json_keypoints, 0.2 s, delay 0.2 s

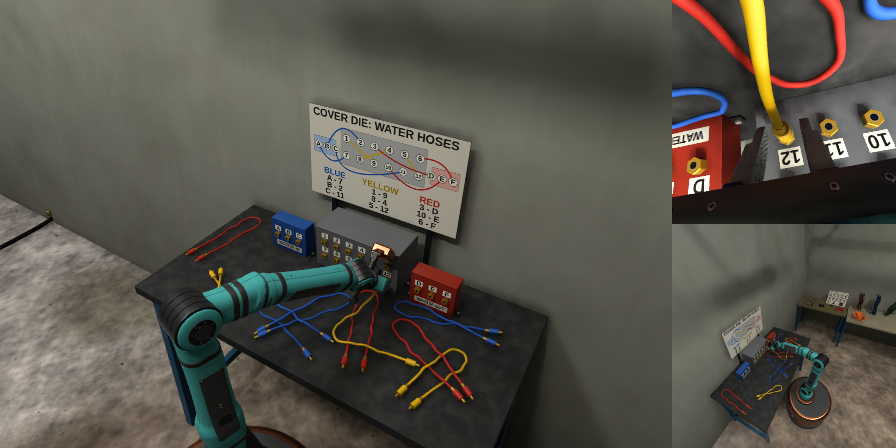R 597 -350 63, 67 -25 -70, 35 94 0, 36. Base. Camera -718 -495 1220, 80 19 -57, 22 -97 0
{"arm": {"points": [515.9, -319.9, 146.2, 587.0, -376.0, 62.8, 606.4, -324.0, 62.8]}, "base": [0.0, 0.0, 0.000]}

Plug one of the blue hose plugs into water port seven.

{"arm": {"points": [490.1, -310.9, 178.2, 567.2, -356.1, 93.5, 579.0, -301.9, 93.4]}, "base": [-0.4, 0.1, 0.000]}
